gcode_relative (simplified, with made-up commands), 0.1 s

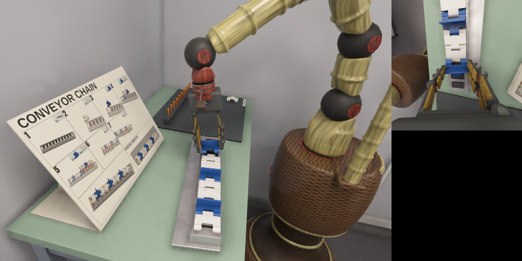R 436 317 85, -18 -4 -98, 96 22 -19, 57. Camera 310 915 485, 24 -83 -51, -95 -32 6

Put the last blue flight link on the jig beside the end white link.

G91 G1 X-0.4 Y0.2 Z-1.6 A0.0 B0.0 C0.0 S44.0
